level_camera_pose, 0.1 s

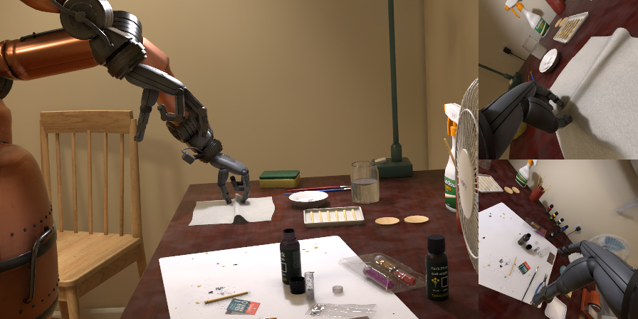R -123 213 1214, 0 100 0, 100 0 -7, 81, tips 13 -11 103, 20 89 104, 5 90 105, -8 34 56. L -45 491 1827, 0 100 0, -100 0 7, 11, tips 13 -22 104, 14 -54 105, 5 -37 61, -9 -33 53. Camera 503, -2 21 98, 100 8 0
R469553553500600500600500493081t500500500i500500500m500500500r500500500 L489623707500600500400500507011t500500500i500500500m500500500r500500500

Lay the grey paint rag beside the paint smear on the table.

L489623707500600500400500507022t500506501i498489500m500500502r500500502
